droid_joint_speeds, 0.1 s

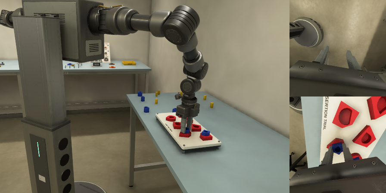R joints 84 112 -129 107 -46 -10 14, 115 -641 916, 0 0 -100, 91 -41 0, 29. L joints 91 78 -112 122 -73 -10 75, 344 480 1005, 0 0 -100, 84 54 0, 56. Torso joints 888. Base. Camera -783 -839 1357, 86 40 -31, 43 -90 4

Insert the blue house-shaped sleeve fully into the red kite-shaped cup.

[0.00, 0.00, 0.00, 0.00, 0.00, 0.00, 0.00, 0.65, 0.00, 0.00, 0.00, 0.00, 0.00, 0.00, 0.00, 0.49, 0.000, 0.000, 0.000, 0.00]
